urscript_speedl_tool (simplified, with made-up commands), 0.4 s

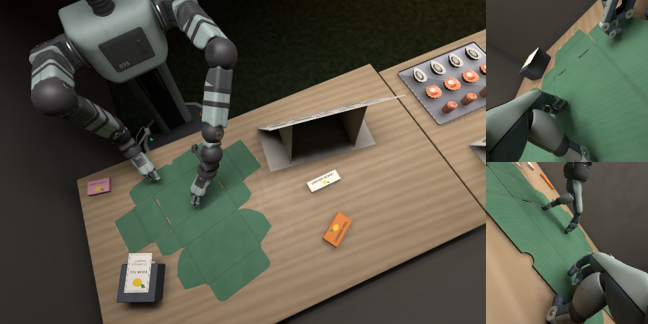R -393 946 320, 13 98 -17, 58 -21 -78, 23, tips 13 14 91, 14 64 92, 5 37 62, -8 34 55. L -211 937 250, 0 100 0, 55 0 84, 81, tips 12 11 103, 18 -88 105, 4 -90 105, -11 -90 102. Base. Camera 1732, -6 93 36, 100 6 0

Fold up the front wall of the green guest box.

right: speedl(in_tool([0.000, 0.000, 0.000, 0.00, 0.00, 0.00]), a=5)
right: rq_move(181)
right: set_thumb([0.000, 0.000, 0.000])
right: set_index([0.000, 0.000, 0.000])
right: set_middle([0.000, 0.000, 0.000])
right: set_ring([0.000, 0.000, 0.000])
left: speedl(in_tool([0.000, -0.001, 0.012, 0.00, 0.00, 0.00]), a=5)
left: rq_move(0)
left: set_thumb([0.000, 0.000, 0.000])
left: set_index([0.000, 0.000, 0.000])
left: set_middle([0.000, 0.000, 0.000])
left: set_ring([0.000, 0.000, 0.000])
set_base([0.000, 0.000, 0.000])
